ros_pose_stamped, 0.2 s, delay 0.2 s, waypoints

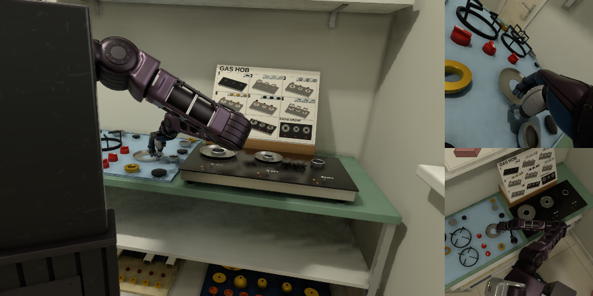R 363 -290 30, 14 4 -99, 93 33 14, 18, tips 12 24 104, 20 54 105, 6 55 105, -9 34 56, -18 33 50. Base. Camera -638 -135 417, 87 -37 -33, -37 -93 6
pose: {position: {x: 0.3628, y: -0.2903, z: 0.0301}, orientation: {x: 0.578, y: 0.813, z: 0.056, w: 0.044}}
gripper: {position: 0.0181}
thumb: {thumb_x: 0.0125, thumb_y: 0.0238, thumb_z: 0.1044}
index: {index_x: 0.0203, index_y: 0.0543, index_z: 0.1054}
middle: {middle_x: 0.0056, middle_y: 0.0547, middle_z: 0.1053}
ring: {ring_x: -0.0088, ring_y: 0.0339, ring_z: 0.0555}
little: {little_x: -0.0182, little_y: 0.0332, little_z: 0.0502}
base: {forward: 0.0000, left: 0.0000, turn_left: 0.000}

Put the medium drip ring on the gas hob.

pose: {position: {x: 0.3620, y: -0.2914, z: 0.0183}, orientation: {x: 0.579, y: 0.812, z: 0.056, w: 0.044}}
thumb: {thumb_x: 0.0125, thumb_y: 0.0246, thumb_z: 0.1042}
index: {index_x: 0.0203, index_y: 0.0540, index_z: 0.1053}
middle: {middle_x: 0.0056, middle_y: 0.0548, middle_z: 0.1053}
ring: {ring_x: -0.0088, ring_y: 0.0339, ring_z: 0.0556}
little: {little_x: -0.0179, little_y: 0.0326, little_z: 0.0494}
base: {forward: 0.0003, left: 0.0002, turn_left: 0.001}
